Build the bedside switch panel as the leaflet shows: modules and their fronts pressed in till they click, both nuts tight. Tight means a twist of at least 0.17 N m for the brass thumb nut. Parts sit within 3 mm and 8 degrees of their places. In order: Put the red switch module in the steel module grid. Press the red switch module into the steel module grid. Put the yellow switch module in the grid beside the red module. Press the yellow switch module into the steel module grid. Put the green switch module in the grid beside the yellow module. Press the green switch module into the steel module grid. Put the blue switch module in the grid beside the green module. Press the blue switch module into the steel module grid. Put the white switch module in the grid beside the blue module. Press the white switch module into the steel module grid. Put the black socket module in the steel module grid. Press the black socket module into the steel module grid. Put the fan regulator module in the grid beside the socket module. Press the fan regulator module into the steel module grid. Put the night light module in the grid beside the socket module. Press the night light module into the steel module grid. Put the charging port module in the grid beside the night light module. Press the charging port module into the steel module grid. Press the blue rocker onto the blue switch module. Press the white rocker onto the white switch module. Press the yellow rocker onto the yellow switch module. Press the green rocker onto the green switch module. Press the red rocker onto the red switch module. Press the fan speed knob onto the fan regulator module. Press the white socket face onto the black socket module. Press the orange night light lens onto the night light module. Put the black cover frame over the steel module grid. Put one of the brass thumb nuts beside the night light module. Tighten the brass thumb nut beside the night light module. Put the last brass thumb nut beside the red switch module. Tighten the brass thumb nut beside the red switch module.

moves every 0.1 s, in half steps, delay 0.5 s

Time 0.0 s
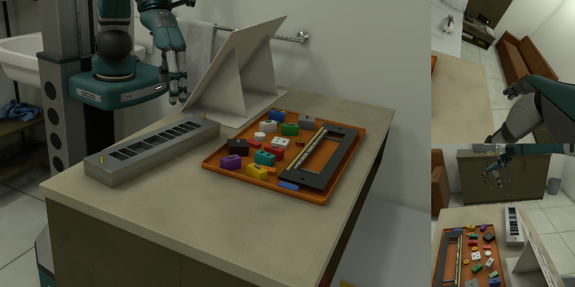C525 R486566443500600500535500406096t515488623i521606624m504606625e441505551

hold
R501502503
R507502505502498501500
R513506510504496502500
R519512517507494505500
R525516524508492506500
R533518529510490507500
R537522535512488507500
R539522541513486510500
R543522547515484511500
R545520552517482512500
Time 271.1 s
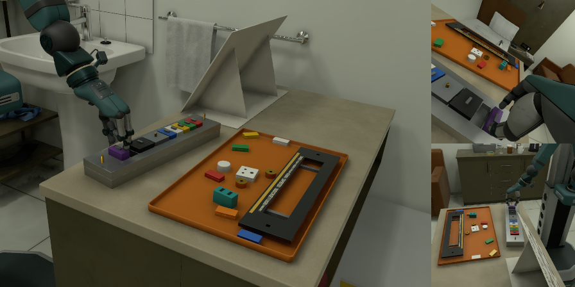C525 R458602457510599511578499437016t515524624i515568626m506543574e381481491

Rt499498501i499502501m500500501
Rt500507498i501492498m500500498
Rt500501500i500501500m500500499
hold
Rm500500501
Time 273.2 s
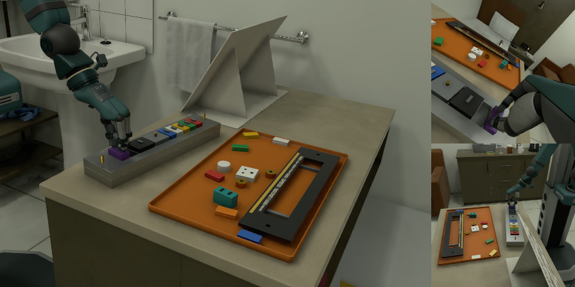C525 R458604456510599511578499437004t515533624i516560625m506544574e383481490

R500510500
R500512500i500502500
R498514499
R498516499
R501518498
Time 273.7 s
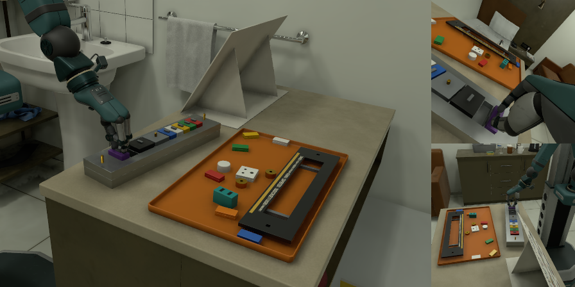C525 R458605457510599511578499437004t515533624i515560625m506544574e384481490

Rt499499500
R500520500
hold
Rt499500501i499502501
Rt500502500i500498500
Rt500506498i501494498m500500497
R500518500t500503499i501497499m500500498
R500514500t499492500i499508500m500500499
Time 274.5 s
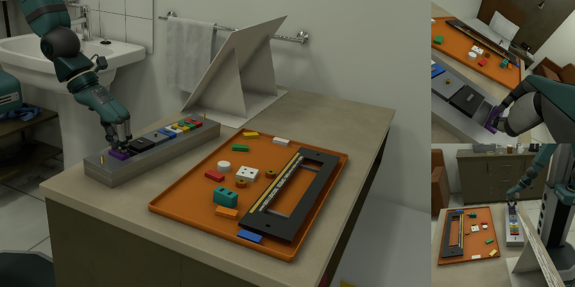C525 R458605456510599511578499437004t516533624i516560625m506544574e384482490

R503504499t499480501i499522501m500500501
R502494501t499476501i499525501m500500502
R506482501t499476501i499523500
R518472494t500488500i500509500
R532474485500500500500t500497500i500502500
R544486479t500501500
R554496475t500502500
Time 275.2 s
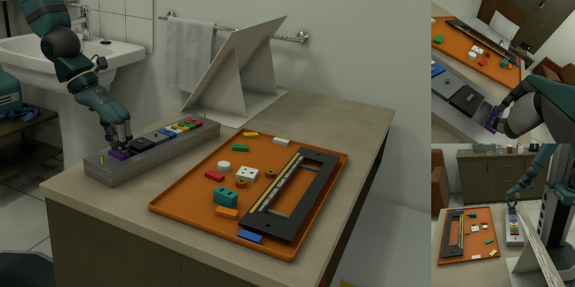C525 R458605456510599511578499437010t516529623i516565625m506544573e384482490

R559500473500498500500
R563502468
R562504466499498502500
R565504465
R571504465
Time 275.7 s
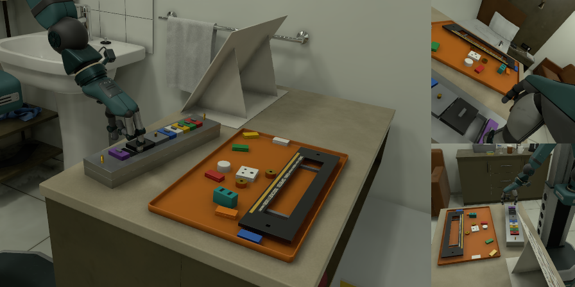C525 R463601454509599511578500437042t515508625i515585626m506544574e384482490

R573504466
R571504465498498499500
R567504465
R565504469500498500500
R562506472
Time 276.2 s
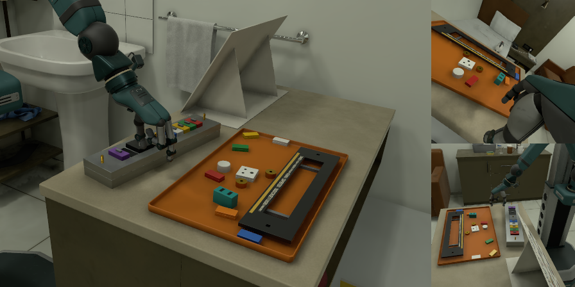C525 R481601445508599511579501438040t515509625i515585626m506544574e395488484

R558510475
R553514477
R546514478
R536512481
R528510486
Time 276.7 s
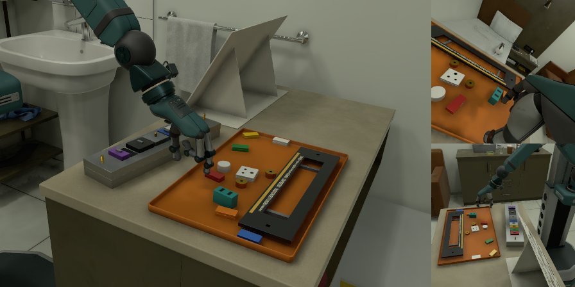C525 R500602437507599511579501439040t515509625i515585626m506544574e407498478

R521506492
R513504495
hold
R501500498
hold
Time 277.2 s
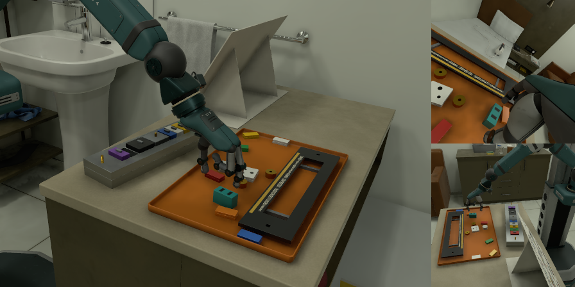C525 R512605431507599511580502439040t515509625i515585626m506544574e416508474

hold
hold
R498504499
R496508498
R495516496498500499500
R496520494
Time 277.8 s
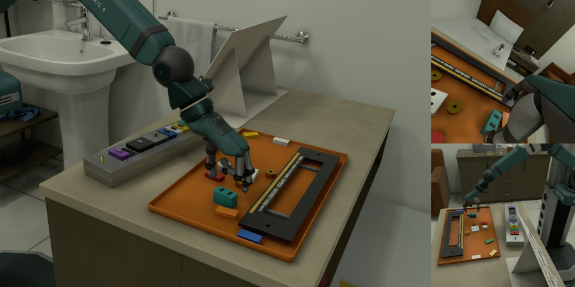C525 R516606429507599511580501439040t515509625i515585626m506544574e418511473

R498522495
R499522497
R500518500
R500512500
hold
hold
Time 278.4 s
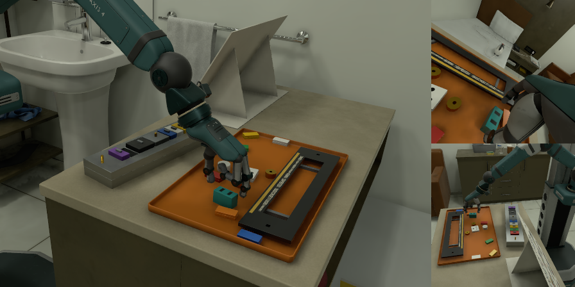C525 R515609428507599511580500439040t515509625i515585626m506544574e419512472

R500500500
hold
Rt500504500i500496500
hold
Ri500496500
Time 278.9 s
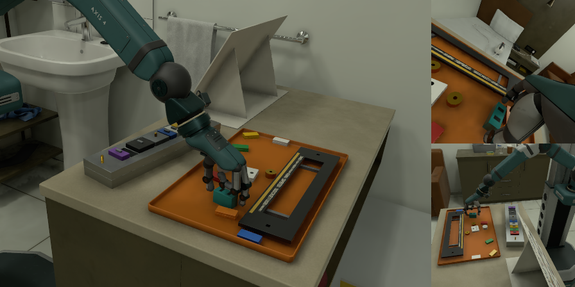C525 R515613428507599510580500439040t515509625i515585626m506544574e420514472

Rt500503500i500496500
Rt500503500i500495500
Rt500504500i500495500
Rt500504500i500494500
Rt500504500i500494500
Rt500504500i500497500
Rt501506499i501493499m500500499
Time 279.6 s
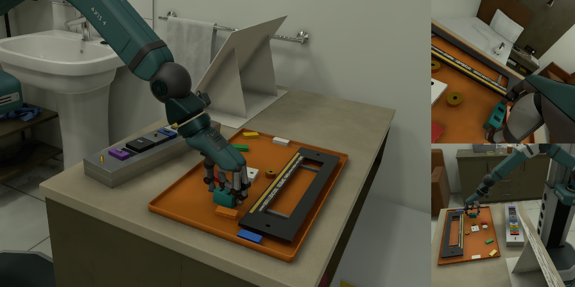C525 R515613428507599510580500439033t515514625i515579626m506544574e420514472

Rt501514498i501486497m500500497
Rt501520496i502480495
Rm500500497
Rt502521495i503479494m500500497
Rm500500497
Rm500500497
hold
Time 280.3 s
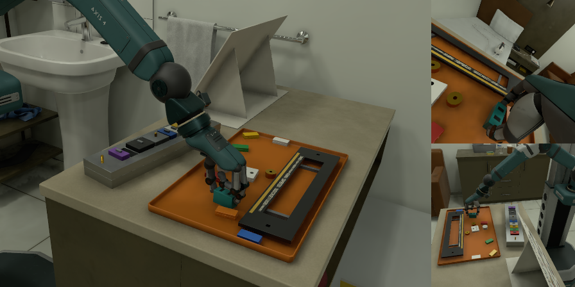C525 R515613428507599510580500439026t515518624i515573626m506544572e420514472

Rm500500497
R500496500
R500494500i502480495m500500497
R500488500
R500480500
R500472500m500501498
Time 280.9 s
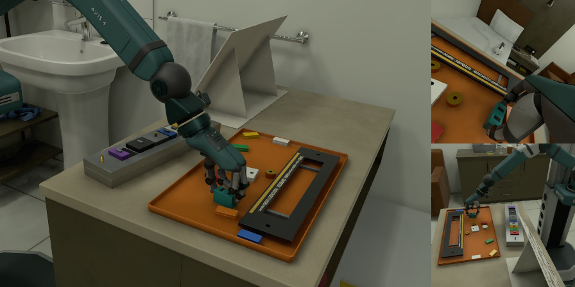C525 R515613428507599510580500439025t515518624i516572625m506544567e420514472

R500466500
R500460500
R496458500
R483462508
R469470517
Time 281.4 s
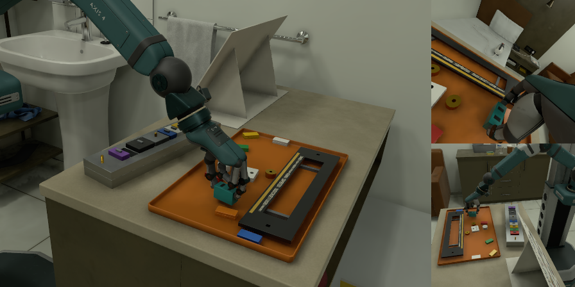C525 R515610428508599510580500439025t515518624i516572625m506544564e419513472

R455482529
R448492536
R442496538
R440496538500500500500
R439496537
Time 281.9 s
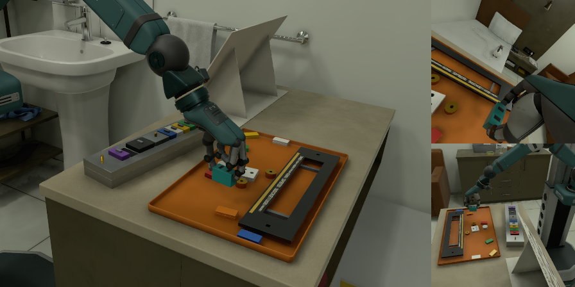C525 R513600429508599510580500439025t515518624i516572625m506545562e416508474

R438496539502500501500
R440498540
R442498540502500501500
R442498540
R440498538502500501500
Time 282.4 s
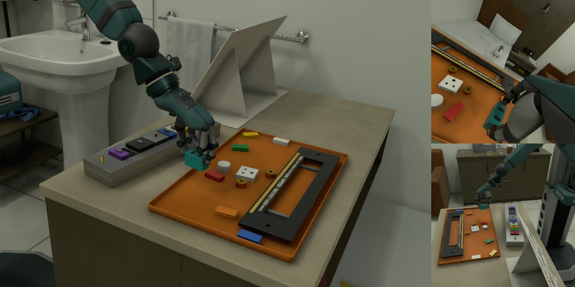C525 R498598438509599510580499440025t515518624i516572625m506545562e406496479

R443498537
R447498534502500501500
R448500530
R451502529
R455504529502500501500
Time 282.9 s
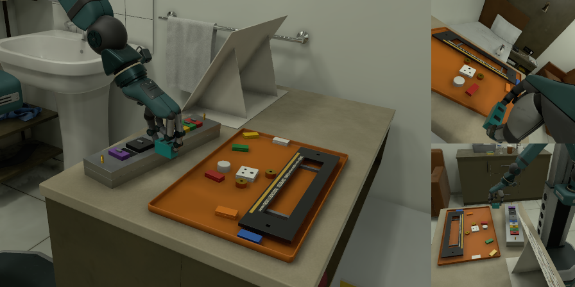C525 R482597448509599511580500439025t515518624i516572625m506545562e395487485

R460506527
R470512520
R479520515
R488522508
R492520503
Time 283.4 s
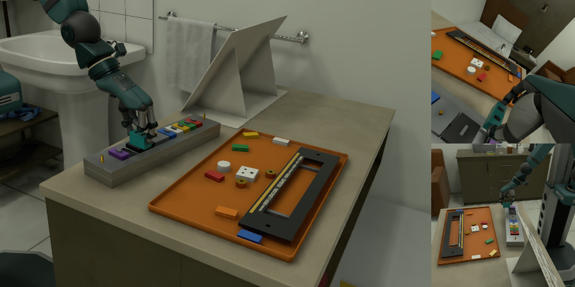C525 R468597457509599512579500439025t515518624i516572625m506545562e385482491

R497514501
R497510501
hold
R500502500
hold
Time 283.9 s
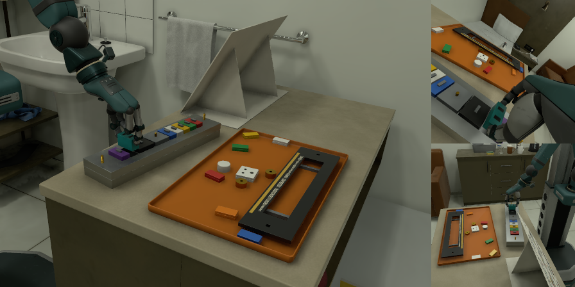C525 R462602461509599513580500439025t515518624i516572625m506545562e382481492

hold
hold
hold
R500500500501502498500
R499500502
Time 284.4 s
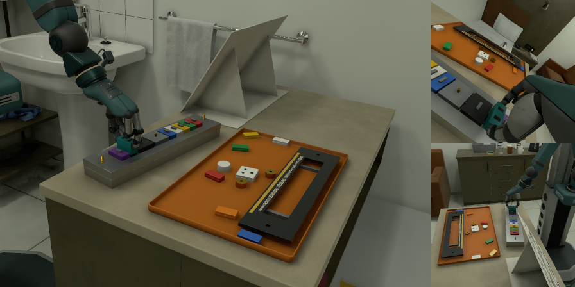C525 R461603461509599513579501439025t515518624i516572625m506545562e384481491

R499502502
hold
R502502501
R502504501
hold
R500506500
R500506500
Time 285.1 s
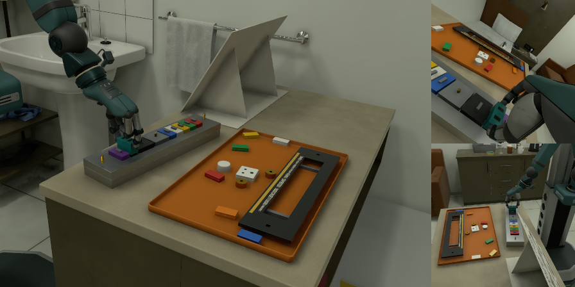C525 R461604461510599513579500439025t515518624i516572625m506545562e384481491

hold
R500506500
R500508500
R500508500
R502500501
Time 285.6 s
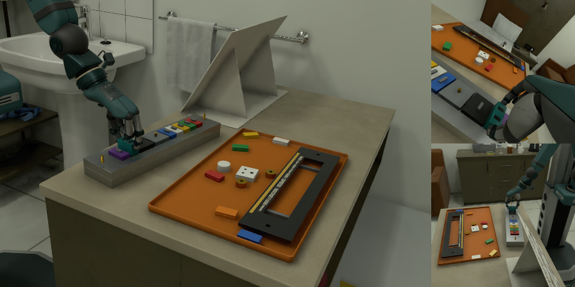C525 R462605461510599513579500439025t515518624i516572625m506545562e385482491

hold
hold
hold
hold
hold
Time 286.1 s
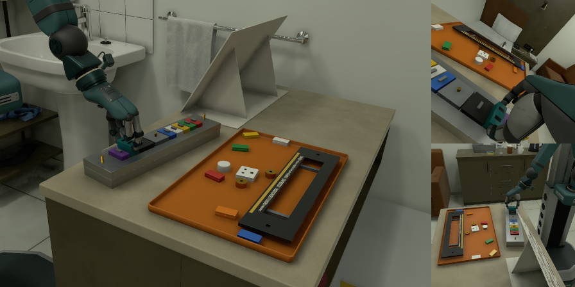C525 R461605461510599513579500439025t515518624i516572625m506545562e385482491

R500500500
hold
R497498501
hold
R498498499
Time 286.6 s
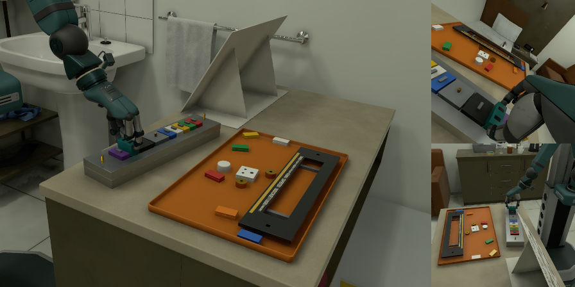C525 R462605461510599513579500439025t515518624i516572625m506545562e385482491

R501500498
R501502498
R498504499
R498504499
R498506499
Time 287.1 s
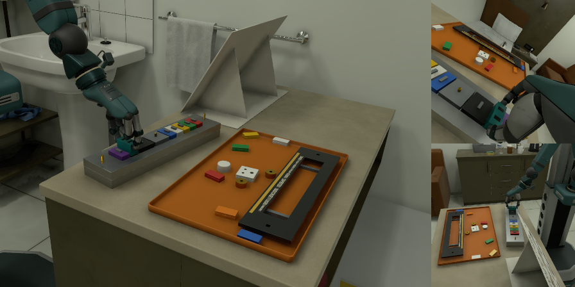C525 R461604461510599513579500439025t515518624i516572625m506545562e384482491

R499506502
R499506502
hold
R499504502
hold
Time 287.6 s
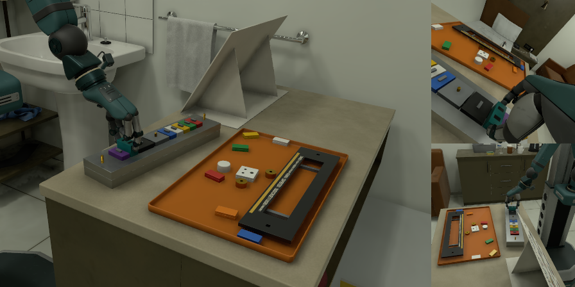C525 R461605461510599513579500439025t516519624i516573625m506545562e385482491

R499504502
R499506502
R499506502
R499506502
R497506501
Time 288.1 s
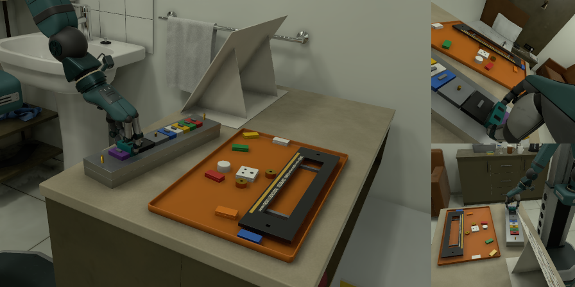C525 R461606461510599513579500439025t515519624i516573625m506545562e386482491

R497506501
R499506502
hold
hold
R500500500
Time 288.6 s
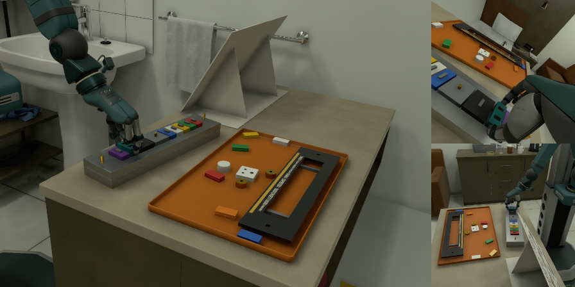C525 R461607461510599513579500439025t515519624i516573625m506545562e386482490

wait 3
Rt503519497
Rt501509499i500490498
Rt500499500i500501500
Rt500498500i500503500
Rt500496500i501504500
Rt500494500i500507500m500499503
Rt500496500m500499506
Ri500503500m500500507
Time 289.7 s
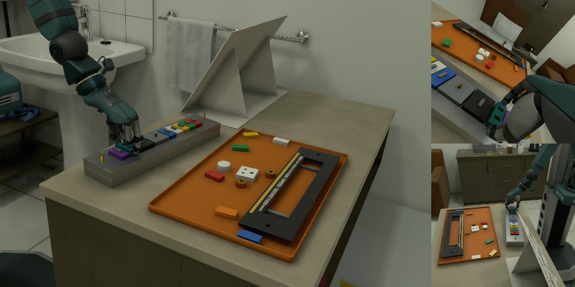C525 R461607461510599513579500439026t515518624i515573625m506545562e387483490

Rm500500506
Rm500500506
R500498500t500501500i499500500
R500492500
R501484503
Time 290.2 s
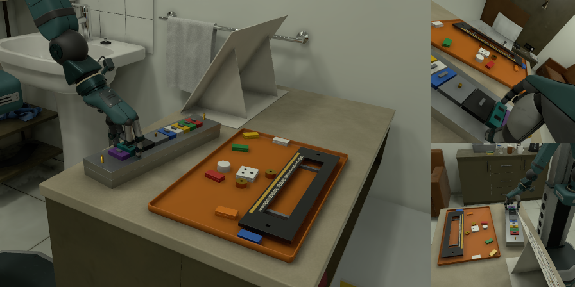C525 R461608461510599513579500439035t515512624i516581626m506544567e387483490

R501480503
R501480503
R501486503
hold
hold
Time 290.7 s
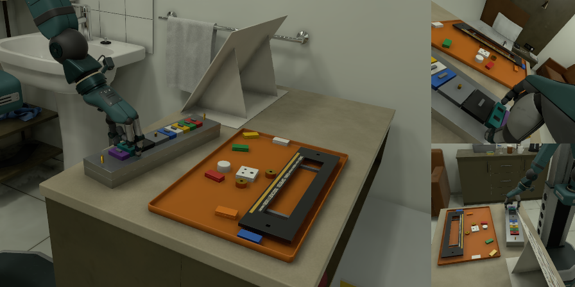C525 R461606461510599513579500439035t515513624i515581626m506544574e386482490

Rt500501500i500499500
Rt500512500i500488500
hold
Rt500511500i501487500
Rt500510500i501488500
Rt500509500i500494500
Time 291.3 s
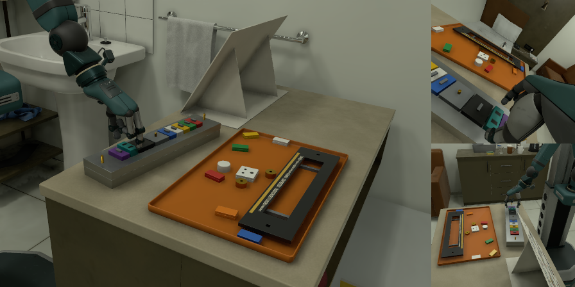C525 R461603462510599513579500439035t515513624i515581626m506544574e383481492

Rt500503500i500495500
Rt500503500
Rt500502499i501494499
Rt500507498i501491497m500500498
Rt500501500i500501500m500500501
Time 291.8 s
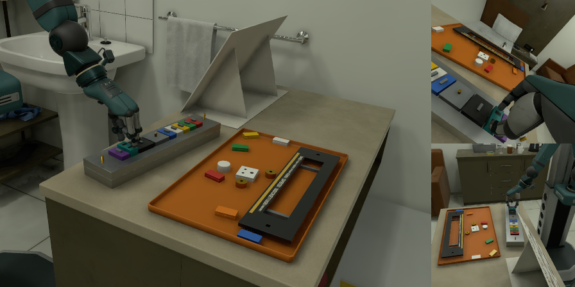C525 R461603462510599513579500439011t515528624i516564626m506544574e383481492

Ri499504501
R500504500
R500506500
hold
R500504500500500500500
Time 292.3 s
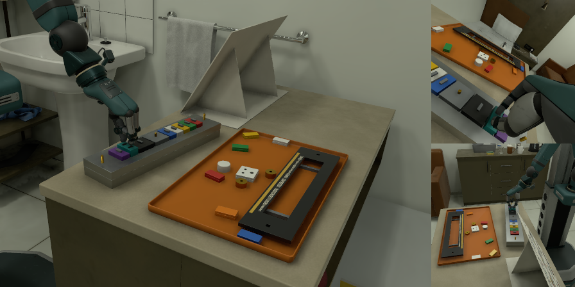C525 R461603462510599513579500439000t515535623i516555624m506544573e383481492

R501506503
R501506503
R500506500
R500508500i500501500
R500510500
R500512500
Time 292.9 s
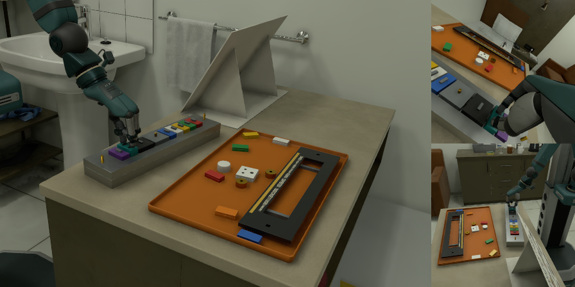C525 R461604462510599513579500439004t515533624i516560626m506544575e384481491

R499512502i500502500
R499510502
R500510500t499500500
hold
R500512500t500503500i500499500m500500499
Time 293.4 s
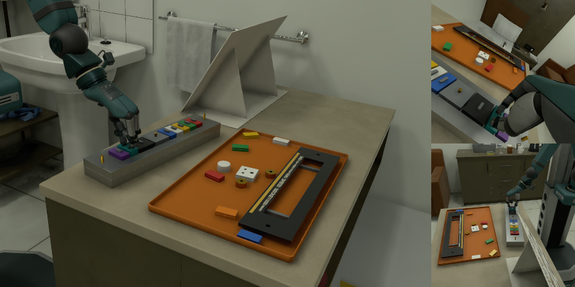C525 R462604461510599513579500439004t515533624i516560625m506544575e385482491

R502514501t500507498i500494498m500500497
R502516501t501509498i501492498
R503518499m500500497
R503520499t500499501i499505502m500500502
R503502499500500500500t500498501m500500502
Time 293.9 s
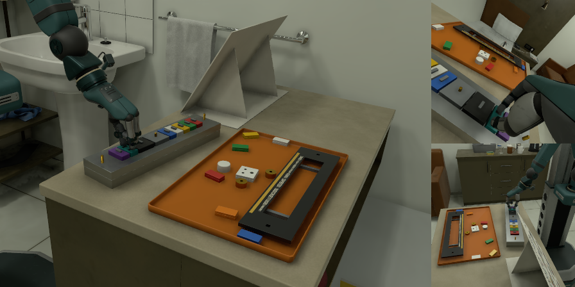C525 R461605462510599513579500439004t515533624i516560625m506544575e385482491

Rt499498501
Rm500500501
hold
Rt499498500i500501500
Rt499496500i499504500
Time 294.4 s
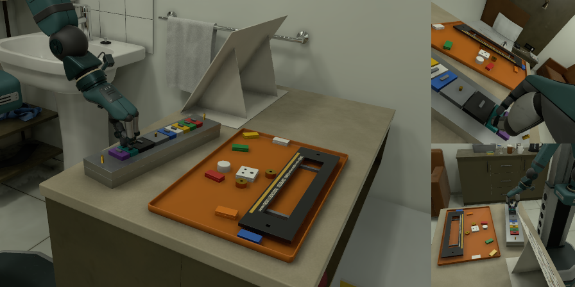C525 R461605462509599513579501439001t516535624i516557625m506544573e386482491

R500500500t499482500i499518500
R500496500t499472499i500528499
R500490500t500472498i501527498
R502484501t500490499i500509499
R504478500t500502500i500497500
R507474494t500506501i499493501
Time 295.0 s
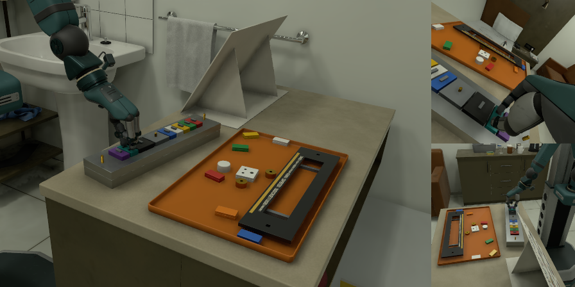C525 R462605461509599513579501439005t515533624i515561625m506544574e385482491

R517476486497498501500i500496501
R528480475497496503500
R535490469496496505500t500501500
R539498464497496503500
R542502462495496502500
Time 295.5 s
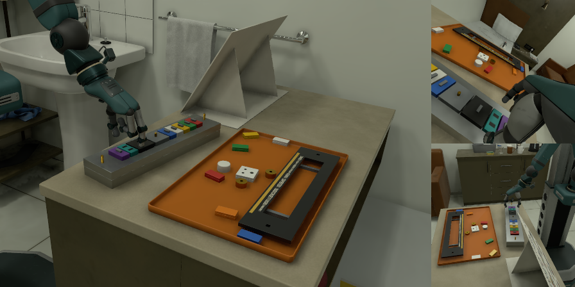C525 R462601461510599513579501439040t515509624i515584625m506544574e383481492

R544504458495496502500
R543504455495496502500
R544504453494496504500
R550504449494494504500
R554504449495494502500
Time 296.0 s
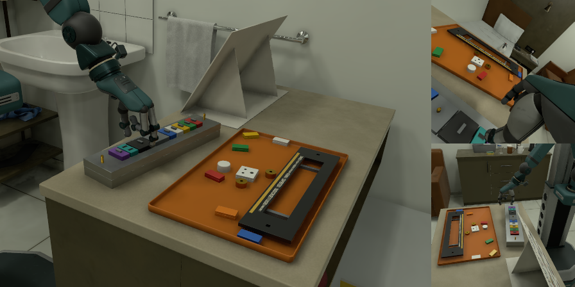C525 R470598454506599511581501441036t515512624i515582625m506544574e386482490

R554502449495496502500
R554500449495494502500
R555500447493494501500
R555502447493494501500
R555502447495496502500
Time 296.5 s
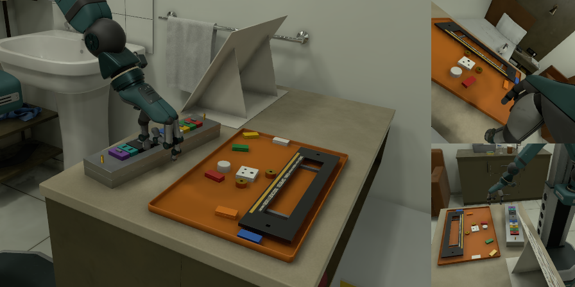C525 R483599442502600506584501445036t515512624i515582625m506544574e396488484

R556502450495496502500
R556504450495494502500
R552504450493494501500
R548506453
R546510454496498500500
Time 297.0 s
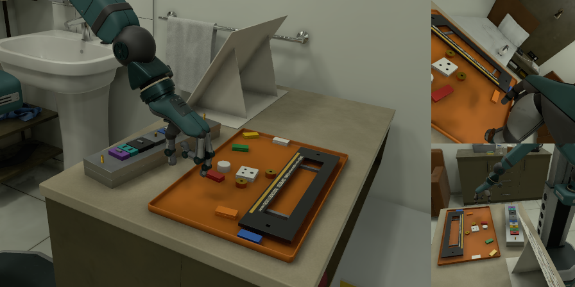C525 R498600428499600501586501449036t515512624i515582625m506544574e406497476

R542514457
R539518460
R535518465496500498500
R533516468
R528514475
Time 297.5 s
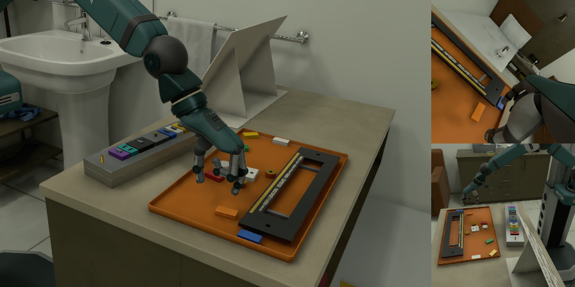C525 R512601415497600497588501453036t515512624i515582625m506544574e416511469

R522514479
R519512482
R515510485
R511508489
R505504493
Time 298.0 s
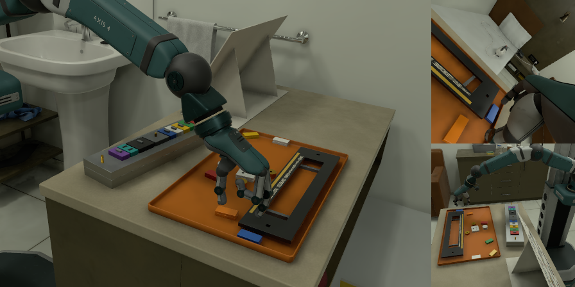C525 R521605406497600496588501453036t515512624i515582625m506544574e423527463

hold
R500500500
hold
hold
R500500500
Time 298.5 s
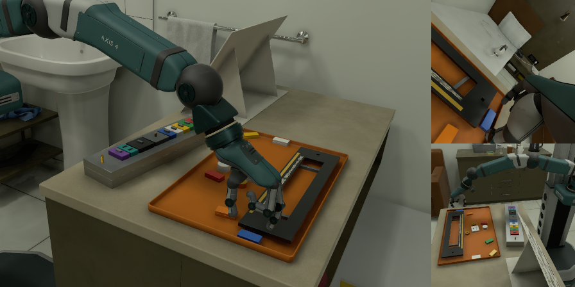C525 R526608401497600495588500453036t515512624i515582625m506544574e426538461

R501502498499498502500
R501508498
R500512500
R500512500498500499500
R500510500498498499500
R500512500
R500512500
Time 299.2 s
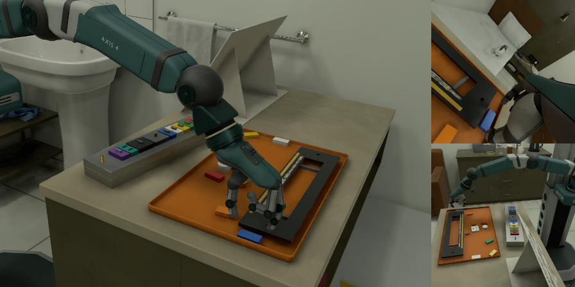C525 R526608401497600495589500454036t515512624i515582625m506544574e426540460

R500510500
R501510498
R501510498
R498510499
R497508501
